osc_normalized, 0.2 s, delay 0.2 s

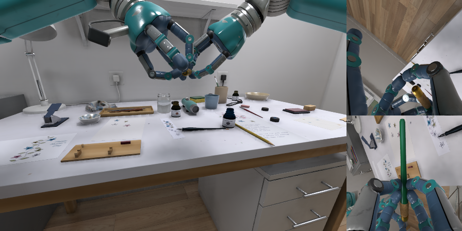R 533 3 943, 12 73 -68, -78 -35 -52, 11, tips 0 -12 122, 11 0 123, 0 13 123, -13 0 123. L 436 20 938, -9 -66 -74, -11 75 -65, 0, tips 0 6 111, 79 0 120, 0 -6 111, -85 0 118. Base. Head 6 17. Camera 172 10 940, 95 10 -29, 11 -99 0

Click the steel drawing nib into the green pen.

[0.000, 0.000, 0.000, 0.000, 0.000, 0.000, 1.00, 0.000, 0.000, 0.000, 0.000, 0.000, 0.000, 0.000, 0.000, 0.000, 0.000, 0.000, 0.000, -0.003, -0.001, -0.002, 0.000, 0.000, 0.000, 1.00, 0.000, 0.000, 0.000, 0.000, 0.000, 0.000, 0.000, 0.000, 0.000, 0.000, 0.000, 0.000, 0.000, 0.000, 0.000, 0.000, 0.000]
